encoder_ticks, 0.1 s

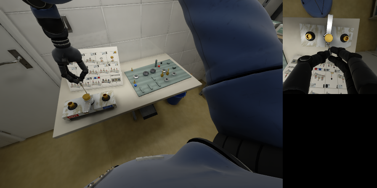R joints 121 6 -103 103 -67 29 98, 628 198 230, -4 10 -99, -4 99 10, 0, tips 0 -10 176, 15 10 178, -15 5 177. Torso joints 581. Base. Camera 131 -23 592, 62 -18 -77, -28 -96 0
3424,2121,877,3225,1290,2375,3167,0,0,-10,176,15,10,178,-15,5,177,581,0,0,2048

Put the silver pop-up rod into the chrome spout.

3417,2126,878,3233,1295,2367,3171,0,0,-6,174,15,5,176,-15,4,176,581,0,0,2048
